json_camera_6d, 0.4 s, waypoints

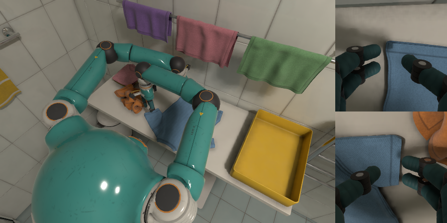R -93 -23 960, 2 62 79, -45 -70 56, 25, tips 0 -21 145, 12 20 146, -12 20 146. L 88 -123 1039, 20 34 92, 80 49 -35, 24, tips 0 21 145, 12 -20 146, -12 -20 147. Base. Camera 1667, -2 -61 -79
{"right": {"position": [-0.093, -0.023, 0.960], "rotation": [-0.894, 0.365, -0.261, -0.448, -0.698, 0.559], "gripper": 0.025, "thumb": [0.000, -0.021, 0.145], "index": [0.012, 0.020, 0.146], "middle": [-0.012, 0.020, 0.146]}, "left": {"position": [0.088, -0.123, 1.039], "rotation": [0.565, -0.806, 0.175, 0.801, 0.485, -0.351], "gripper": 0.024, "thumb": [0.000, 0.021, 0.145], "index": [0.012, -0.020, 0.146], "middle": [-0.012, -0.020, 0.147]}, "base": [0.000, 0.000, 0.000]}

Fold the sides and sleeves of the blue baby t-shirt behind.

{"right": {"position": [-0.088, 0.004, 0.996], "rotation": [-0.922, 0.315, -0.223, -0.386, -0.720, 0.577], "gripper": 0.025, "thumb": [0.000, -0.021, 0.146], "index": [0.012, 0.020, 0.147], "middle": [-0.012, 0.020, 0.146]}, "left": {"position": [0.093, -0.101, 1.067], "rotation": [0.493, -0.846, 0.204, 0.866, 0.455, -0.208], "gripper": 0.024, "thumb": [0.000, 0.021, 0.145], "index": [0.012, -0.020, 0.146], "middle": [-0.012, -0.020, 0.147]}, "base": [0.000, 0.000, 0.000]}
